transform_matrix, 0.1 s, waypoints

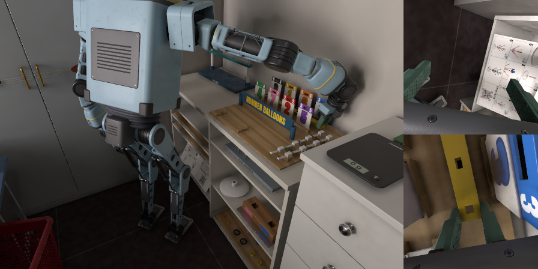R 261 -757 812, 14 21 -97, 83 -56 0, 28. L 132 298 441, 55 -22 -80, 66 -48 58, 110. Base. Camera -876 -774 1435, 73 40 -55, 47 -88 -3
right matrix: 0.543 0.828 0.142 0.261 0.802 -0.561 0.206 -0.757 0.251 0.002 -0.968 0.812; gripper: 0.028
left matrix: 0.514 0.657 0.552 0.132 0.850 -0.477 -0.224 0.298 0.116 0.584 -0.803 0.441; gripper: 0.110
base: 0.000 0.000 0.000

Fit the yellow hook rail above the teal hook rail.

right matrix: 0.534 0.833 0.144 0.261 0.804 -0.553 0.218 -0.757 0.261 -0.001 -0.965 0.827; gripper: 0.000
left matrix: 0.517 0.660 0.546 0.132 0.849 -0.479 -0.225 0.298 0.113 0.579 -0.807 0.441
base: -0.001 0.000 0.000
